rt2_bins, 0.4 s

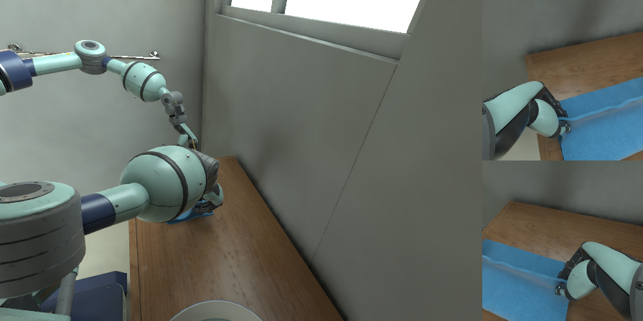R 604 -97 49, -41 44 -80, 89 0 -46, 0, tips 14 37 124, 21 48 125, 4 48 125, -13 47 122. L 605 140 42, -43 -43 -80, -88 0 47, 0, tips 16 -39 125, 22 -51 126, 3 -46 124, -12 -47 122. Camera 473 -627 548, 37 76 -53, 92 -37 11

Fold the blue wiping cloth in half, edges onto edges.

0 138 129 120 129 150 128 255 128 128 128 128 128 128 128 128 128 128 128 128 139 128 120 128 151 129 255 128 128 128 128 128 128 128 128 128 128 128 128
